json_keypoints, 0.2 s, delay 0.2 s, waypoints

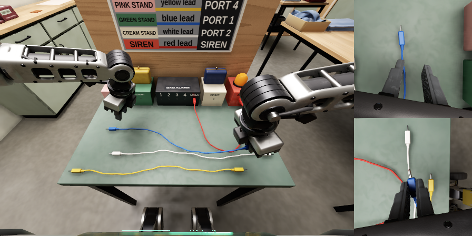R 296 -216 107, 7 -34 -94, -98 -20 0, 11. L 442 211 84, 8 32 -94, 97 -25 0, 29. Base. Head 0 50. Camera 117 0 450, 64 0 -77, 0 -100 0
{"right": {"points": [287.5, -175.3, 219.4, 310.7, -212.9, 106.8, 280.6, -218.9, 106.8]}, "left": {"points": [431.9, 172.0, 197.5, 465.5, 204.9, 84.4, 418.0, 217.1, 84.5]}, "base": [0.0, 0.0, 0.000], "head": [0.001, 0.879]}

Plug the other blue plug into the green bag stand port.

{"right": {"points": [288.0, -175.3, 220.0, 306.0, -213.9, 107.4, 286.3, -217.8, 107.3]}, "left": {"points": [428.5, 201.4, 186.0, 456.4, 240.0, 73.2, 406.9, 244.2, 73.2]}, "base": [-0.1, 0.0, 0.000], "head": [0.000, 0.870]}
